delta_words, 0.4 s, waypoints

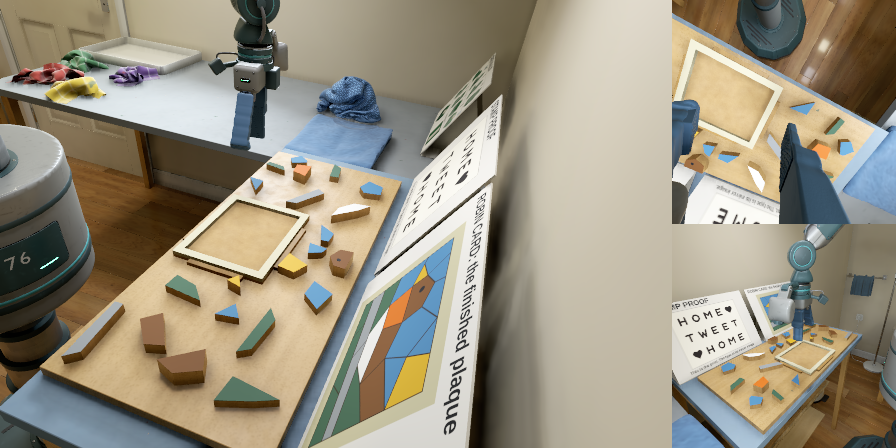R -132 374 831, -1 100 0, 15 1 99, 90. Camera 554, 5 58 81, 100 -9 0

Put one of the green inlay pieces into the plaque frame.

R right 4 down 10 away 12 cw 1 close 6
